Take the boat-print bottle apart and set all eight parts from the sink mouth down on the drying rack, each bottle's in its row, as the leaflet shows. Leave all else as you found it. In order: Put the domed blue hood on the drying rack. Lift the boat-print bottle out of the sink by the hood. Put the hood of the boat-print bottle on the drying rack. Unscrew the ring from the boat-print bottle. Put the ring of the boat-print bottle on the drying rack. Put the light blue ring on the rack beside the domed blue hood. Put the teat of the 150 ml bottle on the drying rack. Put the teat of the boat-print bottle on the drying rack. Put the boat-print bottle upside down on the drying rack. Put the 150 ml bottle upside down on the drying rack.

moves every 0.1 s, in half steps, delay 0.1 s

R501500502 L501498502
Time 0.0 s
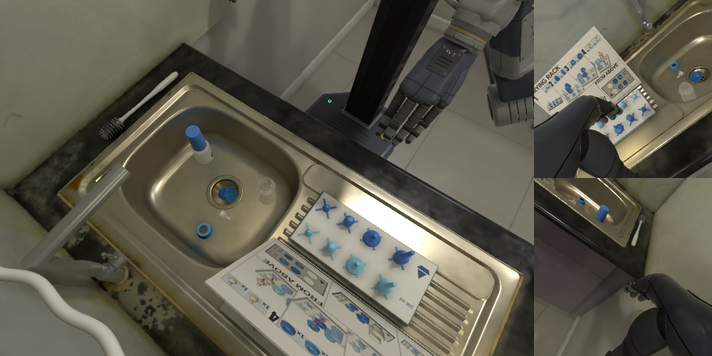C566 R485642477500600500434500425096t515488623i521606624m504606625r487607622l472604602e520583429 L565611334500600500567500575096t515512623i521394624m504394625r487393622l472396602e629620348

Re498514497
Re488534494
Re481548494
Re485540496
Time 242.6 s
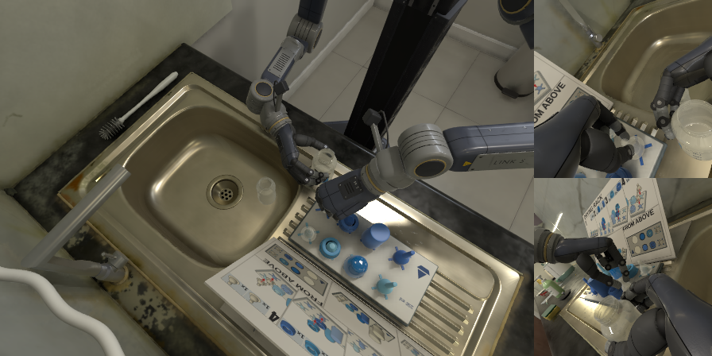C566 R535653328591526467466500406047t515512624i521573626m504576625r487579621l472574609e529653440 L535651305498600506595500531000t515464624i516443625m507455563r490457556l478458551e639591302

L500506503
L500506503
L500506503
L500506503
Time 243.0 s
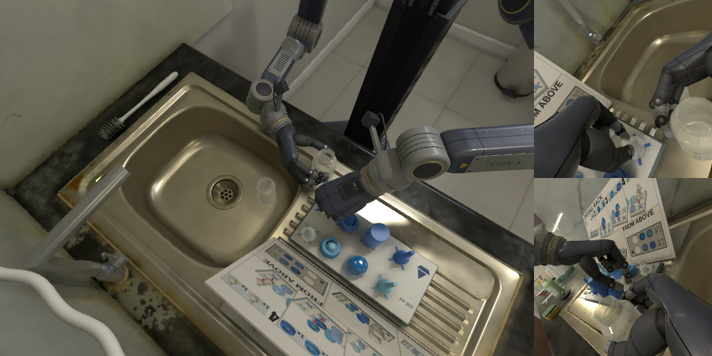C566 R535653328591526467466500406047t515512624i521573626m504576625r487579621l472574609e529653440 L535653305499600506595499531000t515464624i516443625m507455563r490457556l478458551e639592302

L501506501
L501504501
L500504503
L500506503
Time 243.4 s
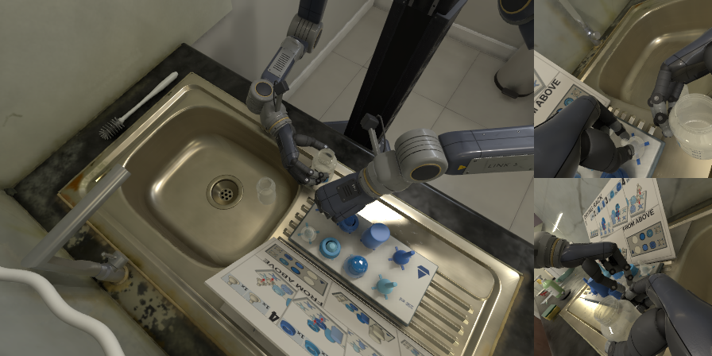C566 R535653328591526467466500406047t515512624i521573626m504576625r487579621l472574609e529653440 L535654305498600506595499531000t515464624i516443625m507455563r490457556l478458551e639593302

hold
L500498503
hold
hold
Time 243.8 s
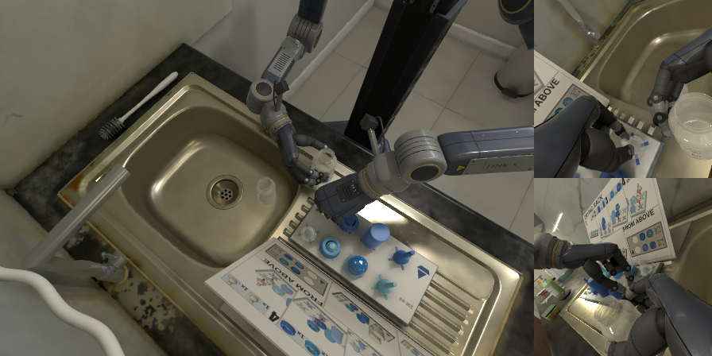C566 R535653328591526467466500406047t515512624i521573626m504576625r487579621l472574609e529653440 L535655305498600506595500531000t515464624i516444625m507455563r490457556l478458551e639594302

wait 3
Lt500493498i501507498
L503498503t500498499i500502499
Lt500501500i500499500
Lt500502500i500498500
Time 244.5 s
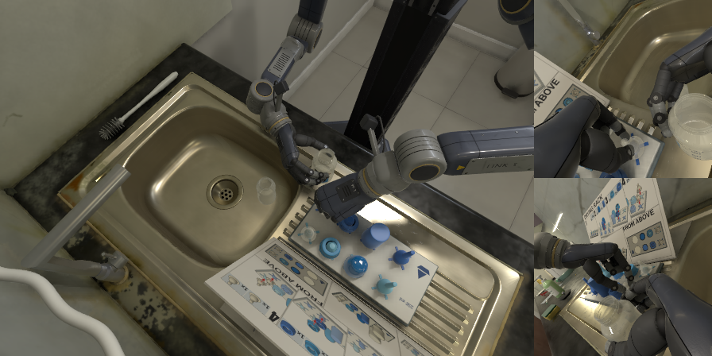C566 R535653328591526467466500406047t515512624i521573626m504576625r487579621l472574609e529653440 L535655305498600506595500531000t515465624i516443625m507455563r490457556l478458551e639594302

L500500503t500503500i499497500
Lt500504500i499496500
Lt500507500i499492500m500501505r500502504l501502504
Lm500501504r500501503l500501503
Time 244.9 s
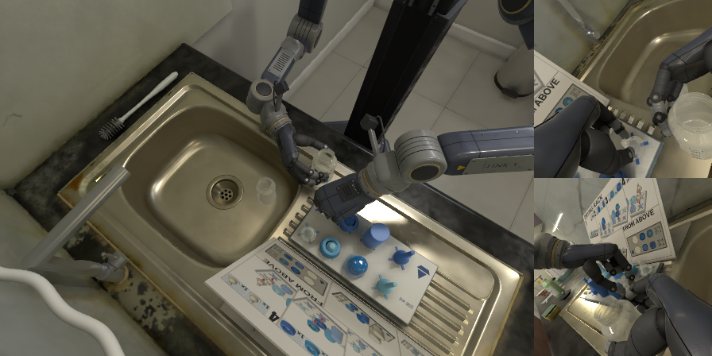C566 R535653328591526467466500406047t515512624i521573626m504576625r487579621l472574609e529653440 L535655305498600506595500531006t515468624i516440625m507455563r490457556l478458551e639594302

Li500495500m500501507r500502507l501502506
Rt502524497r500498500 Lr500501504l500501503
Lm499499504r500500504l500500503
Lm499499503r500500502l500500502
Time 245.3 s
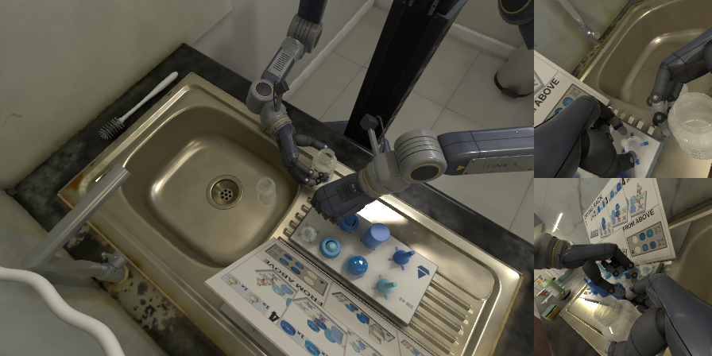C566 R535653328591526467466500406047t515512624i521573626m504576625r487579621l472574609e529653440 L535655305498600506595500531014t515473624i515433625m507457569r490459561l478460556e639594302

Lm500500502r500500502
Lm500500502r500500502
Lm500500502r500500502l501500501
Lr500501501
hold
L500496503t501504500i500496500
R500494503 L500488503t501513500i500488500
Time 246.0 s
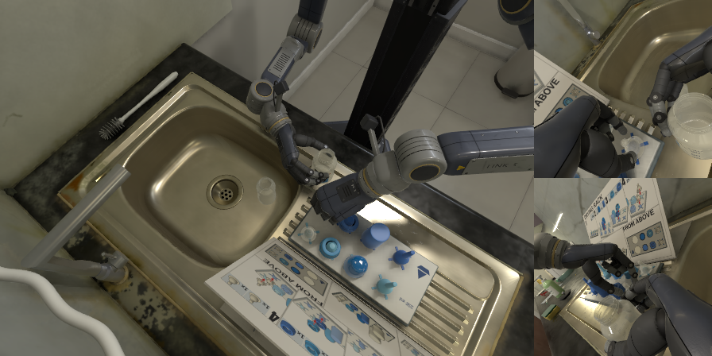C566 R535653328591526467466500406047t515512624i521573626m504576625r487579621l472574609e529653440 L535655305498600506595500531015t515474624i515432626m506456574r490460566l479461559e639594302

R498490504 L500480503t500520500i499480500
R497488505 L500476503t500525500i500476500
R500486506 L501476501t500522500i500479500
R498486504 L501476501t500515499i500486499
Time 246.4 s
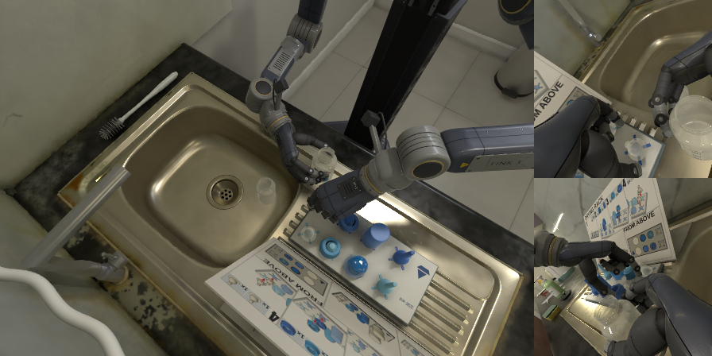C566 R535652329591526467466500406047t516512624i521574626m504576625r487579621l472574609e529653440 L535652305498600506595500531045t515494625i515411626m506456574r490460566l479461559e639592302

R497488505497500503500 L501474501501500501500i500494499
R488484513487494512500t500524496 L504464499505502503500
R480480520475488520500 L507454496510506505500e515484502
R477476523469486525500 L507450493511508506500e515482502
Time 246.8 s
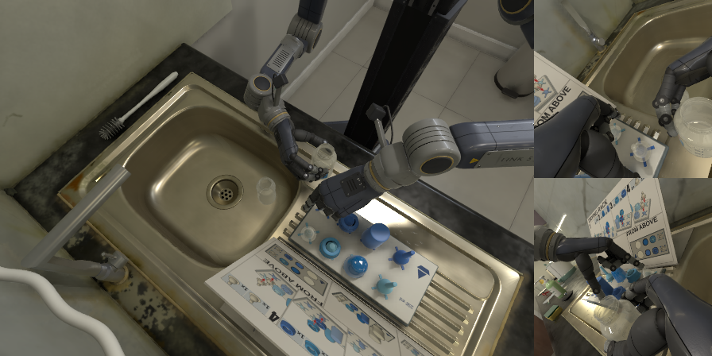C566 R534649330590528468468495405047t516512624i521574626m504576625r487579621l472574609e529653440 L535646305497600508595500530066t515508624i515399625m506456574r490460566l479461559e640590302

R477476523467488526500 L507450493511506506500
R479476524467488526500 L509450495511506506500
R479478524469486525500 L509450495511508506500
R479478524469486525500 L509450495512508505500
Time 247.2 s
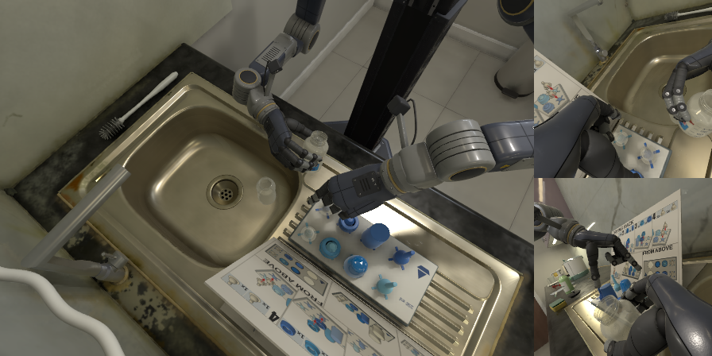C566 R529645334587538468481467408047t516512624i521574626m504576625r487579621l472574609e526653439 L537635303493598516597502526066t515509624i515400625m506456574r490460566l479461559e644588303

R477478523469486525500 L509454495512506505500
R488482516469486528500t499524496m501493499r501498500 L503464503511506506500
R497486508469486528500 L498476513511506506500e497504500
R501490504467486526500 L495482515512508505500
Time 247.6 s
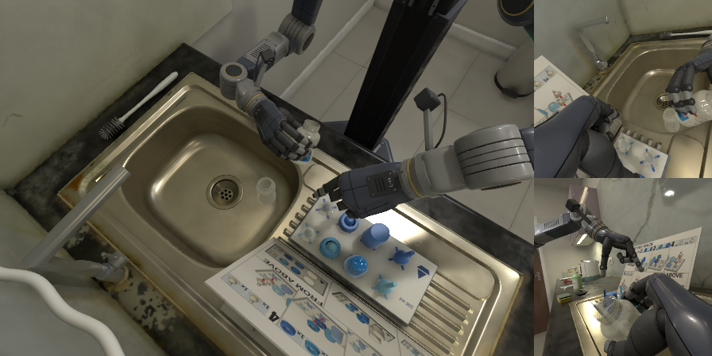C566 R524641338582546467496447415047t516512624i521574626m504576625r487579621l472574609e522652438 L538626302490597524598504521066t515509624i515400625m506456574r490460566l479461559e646589303

R500490506467486526500 L495482515512508505500
R500492506469486525500 L496482517511506506500
R498490504469486525500 L498482515511506506500
R501490504467486526500 L496482514511506506500
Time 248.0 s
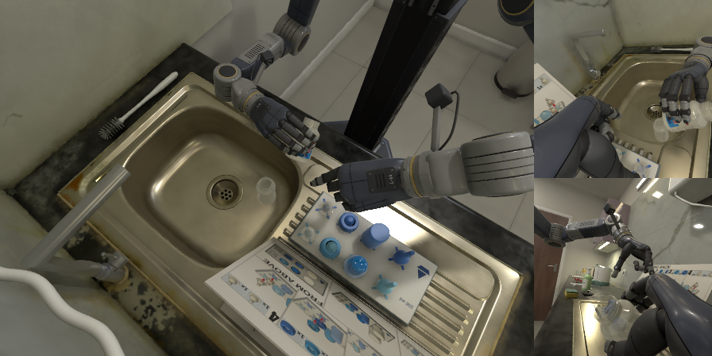C566 R524639339576554463518429431047t516512624i521573626m505576626r488579622l472574609e519650435 L537622305488593533598507516066t515509624i515400625m506456574r490460566l479461559e645591303

R500490506469486528500 L495482515512508505500
R500490506467486526500 L495482518512508505500
R500490506467486526500 L495482515511506506500
R501492504469486528500e475488490 L495482515511506506500
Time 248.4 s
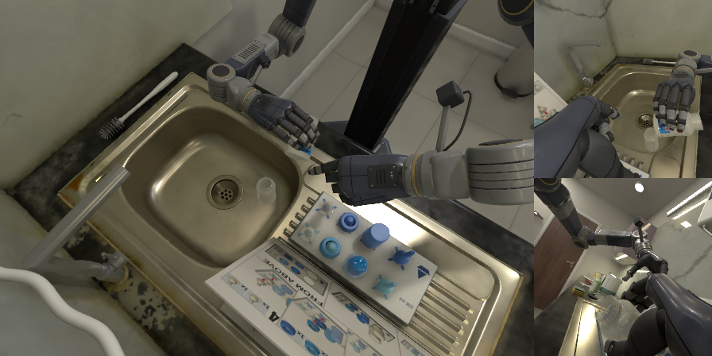C566 R524637339568559457539421453047t516512624i521573626m505576626r488579622l472574609e515649433 L536618309486590542599510512066t515509624i515400625m506456574r490460566l479461559e643593303

R501492504469486528500t499524496m500493498l501498499 L496480517511508506500
R500492506467486526500 L496482517511508506500
R501492507467486526500 L495484515512506505500
R503494503469486525500 L495492512512506505500
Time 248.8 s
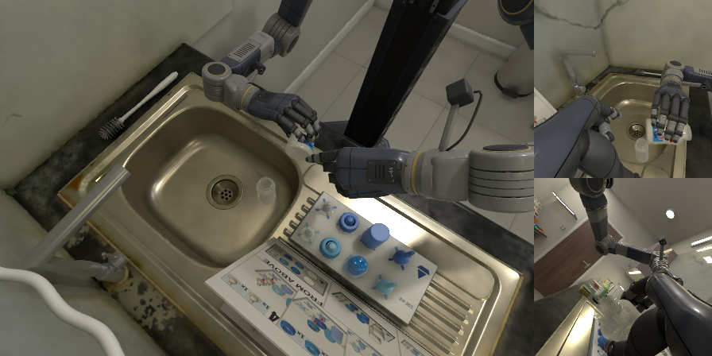C566 R523636340560561448561423481047t516512624i521573626m505575626r488579622l473573609e511647431 L535614312484584551599514507066t515509624i515400625m506456574r490460566l479461559e641596303

R506498500472486525500 L492502509511506506500
R507500499472488525500 L491508508511506506500e487516501
R506498500469488525500 L493510507510506505500
R506498500469486525500 L494508508510506505500
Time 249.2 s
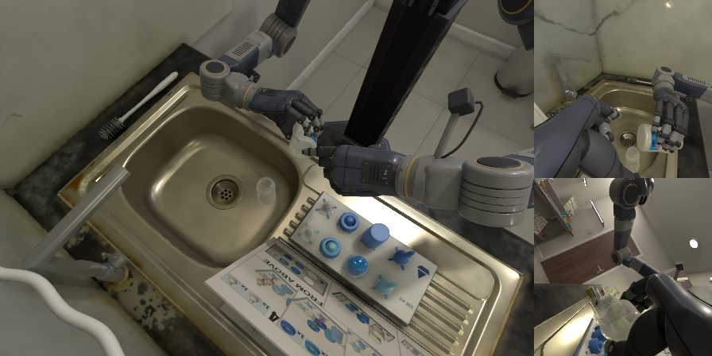C566 R524635339554559440576435504047t515512624i521573626m505576626r488579622l473573609e508645429 L533613314483579560598518504066t515509624i515400625m506456574r490460566l479461559e639600304

R507500499470486524500 L492506509511506506500
R507500499472488525500 L492508509511506506500
R506500500470488527500 L494508508510506505500
R506500500469486525500 L492506509510508505500
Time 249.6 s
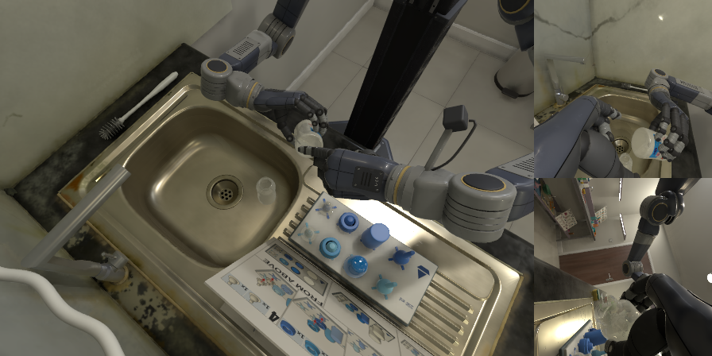C566 R525635338550555433584451523047t515512624i521573626m505576626r488579622l473573609e507644427 L531615316483574566598521502066t515509624i515400625m506456574r490460566l479461559e636604304

R507500499472488522500 L491508511510506505500
R506500500484492515500 L492516518508504503500
L494520524
L499512520
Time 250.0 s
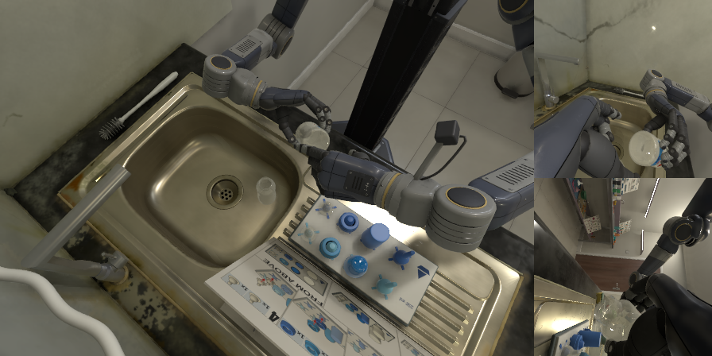C566 R526635337547548426588473539047t515512624i521573626m505576626r488579622l473573609e506643426 L530617318483568572597525499066t515509624i515400625m506456574r490460566l479461559e633609306

R500498503
hold
hold
hold
Li501497499m500500504
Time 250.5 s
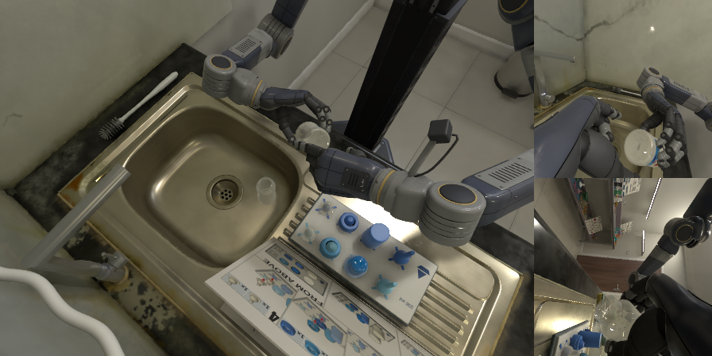C566 R526635337547548426588474540047t515512624i521573626m505576626r488579622l473573609e506643426 L529619320484567572597525499066t515509624i515400625m506456574r490460566l479461559e634610306

Lt500502500i504496499m499495523
Lt500503500i507495499m499472544
Lt500503499i507494499m500449543
Lm501446525
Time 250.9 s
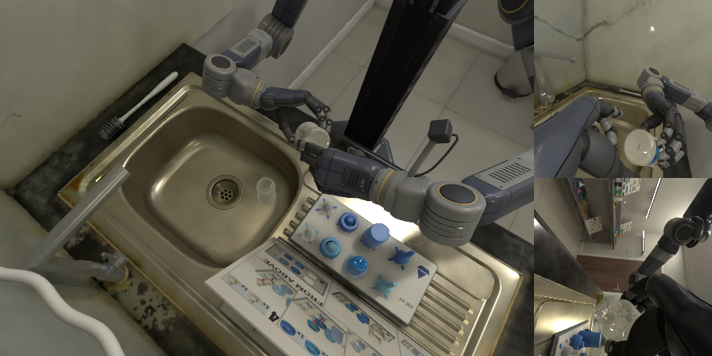C566 R526635337547548426588474539047t515512624i521573626m505576626r488579622l473573609e506643426 L529619320484567572597525499072t515511623i519398625m505450601r490460566l479461559e634610306

Lm501467505
Lm501484500
hold
hold
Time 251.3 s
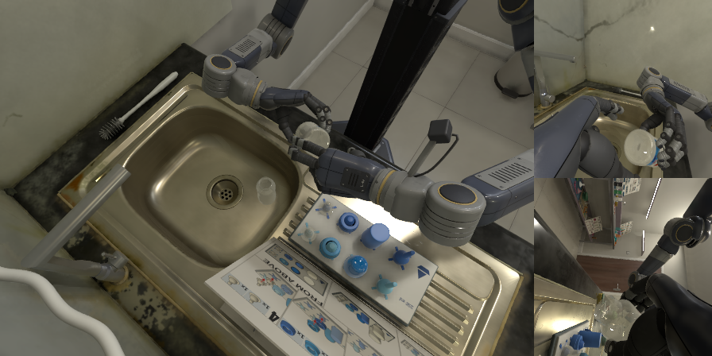C566 R526635337547548426588474539047t515512624i521573626m505576626r488579622l473573609e506643426 L529619320484567572597525499096t515512623i524394624m506395625r490460566l479461559e634610306

L500500503
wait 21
Rt500524496m500492498r500497500l500498500
hold
hold
hold
hold
hold
hold
hold
hold
hold
hold
hold
L498506513t500496501i500503501m500502500
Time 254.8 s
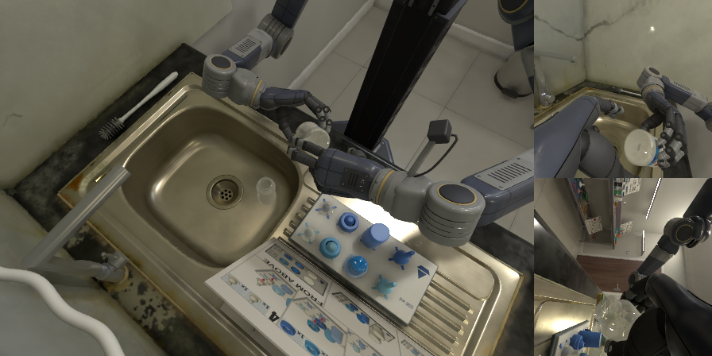C566 R526635337547548426588474539047t516512624i521573626m504575626r488578622l472573609e506643426 L529619320484567572597525499096t515512623i524394624m506393626r490460566l479461559e633610306

L494514521497500500500t500485502i500514502m500510500
L491516524t500490501i500515501m500512500
L493516522t500494501m500511500
L496514520t500496500m500505500e500504503
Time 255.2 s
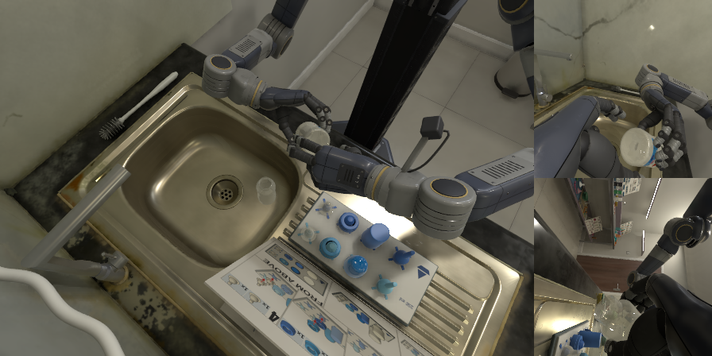C566 R526635337547548426588474539047t516512624i521573626m504575626r488578622l472573609e506643426 L528622323484568572597525498082t515501625i523407626m506402626r490460566l479461559e633612307

L498512515t500498500i500499500m500499500
L498510513t500495500i500502500m500501500
L499510514t500498500i500501500m500503500
L499510514t500497500i500502500m500502500
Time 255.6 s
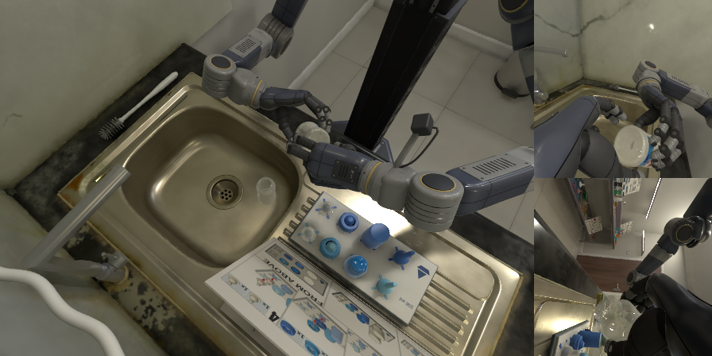C566 R526635337547548426588474539047t516512624i521573626m504575626r488578622l472573609e506643426 L527624326484568572597525498076t515498625i523409625m506406626r490460566l479461559e633613308

L498508513t500501500i500499500m500502500
L498504510t500501500
hold
hold
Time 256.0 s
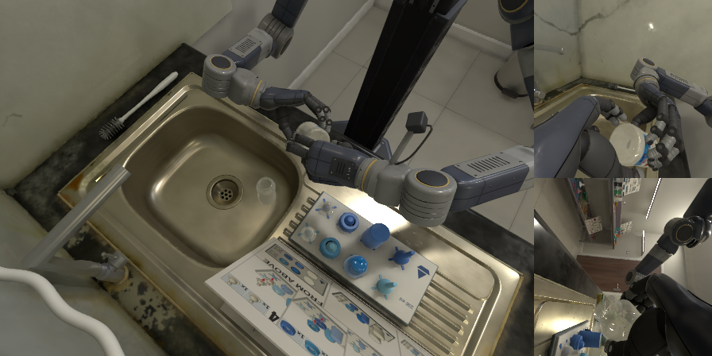C566 R526635337547548426588474539047t516512624i521573626m504575626r488578622l472573609e506643426 L526626329484568572597525498072t515496625i523410625m506409626r490460566l479461559e633614308

L501500501
Lt500497500i500504500m500504500
Lt500496500i500505500m500505500
Li500505500m500505500
Lt500496500i500505500m500505500
Li500505500m500505500
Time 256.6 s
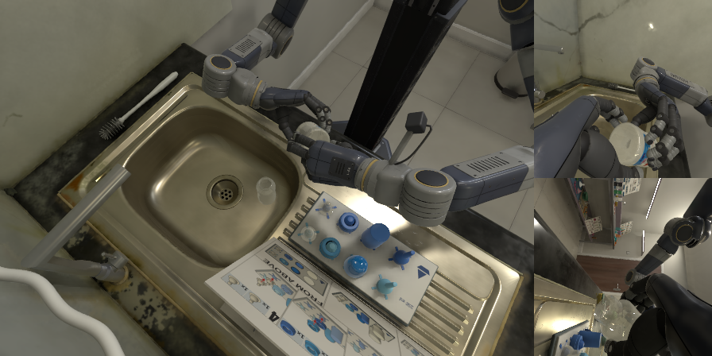C566 R526635337547548426588474539047t516512624i521573626m504575626r488578622l472573609e506643426 L526627329484568572597525498065t515493625i523414625m506414626r490460566l479461559e633614308

Lt500497500i500505500m500505500
Lt500497500i500505500m500505500
Lt500496500i500505500m500505500
Lt500496500i501500500m500506500
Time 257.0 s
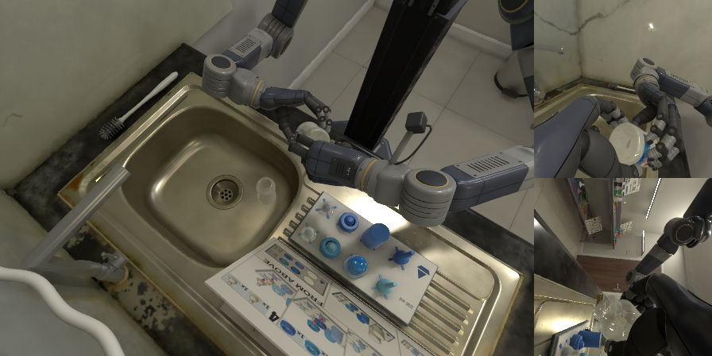C566 R526635337547548426588474539047t516512624i521573626m504575626r488578622l472573609e506643426 L526627329484568572597525498055t515490625i523420625m506420626r490460566l479461559e633614308

Lt500497500i500501500m500502499
Lt500490499i500505499m500504498r500500498l500500499
Lt501484498i499509499m500507498r500500497l500500497
Lt501483498m500508498r500500497
Lt501482498i499510499m500510498r500500497l501499498
Li499511499r500500497l501499498
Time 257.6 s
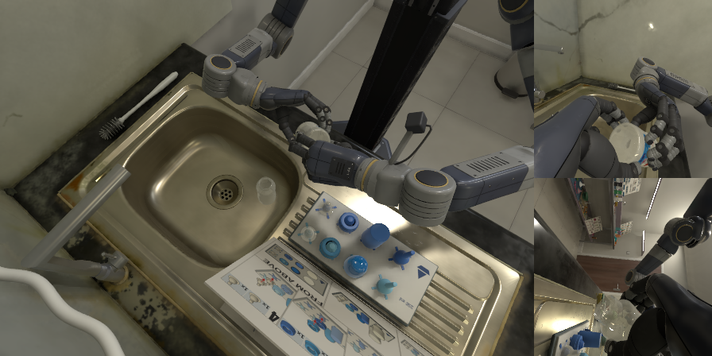C566 R526635337547548426588474539047t515512624i521573626m504575626r488578622l472573609e506643426 L526627329484568572597525498051t515487624i524422625m506422625r490460563l479460557e633614308

Lr500500497l501499498
Lr500500497l500500498
hold
Lr500499497l500500498
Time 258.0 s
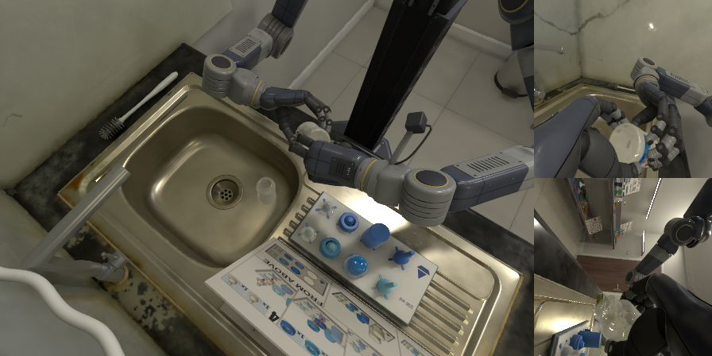C566 R526635337547548426588474540047t515512624i521573626m504575626r488579622l472573609e506643426 L526627329484568572597525498050t515488625i524422626m506423625r490460559l479460554e633614308

Rt500518498i500489498m500494498
Rt500506500i500496500m500498500r500499500l500499500
Rt500499500i500501500m500501500r500501500l500501500 Lr500499499l500499499
Rt500498500i500502500m500502500r500502500l500502500
Rt500497500i500503500m500503500r500504500l500504500
Rt500497500i500504500m500504500r500505500l500505500 Lr499499499
Rt500490500i500515500m500512500r500511500l500517499
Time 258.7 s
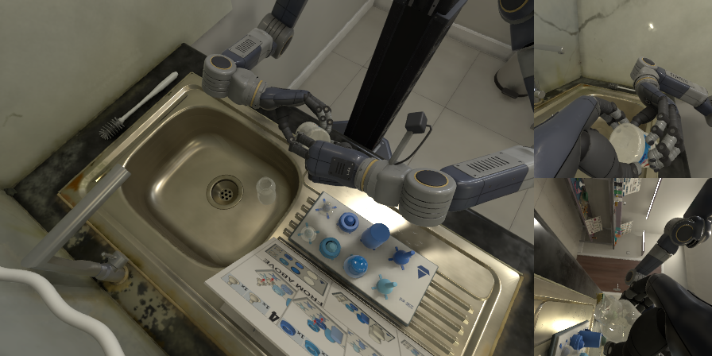C566 R526635337547548426588474539052t516510624i521576626m504578626r488580622l472575609e506643426 L526627329484568572597525498050t515488625i524423626m506423625r490459557l478458551e633614308

Rt500489500i500517500m500515500r500512500l500518498
Rt500493500
Ri500505499
hold
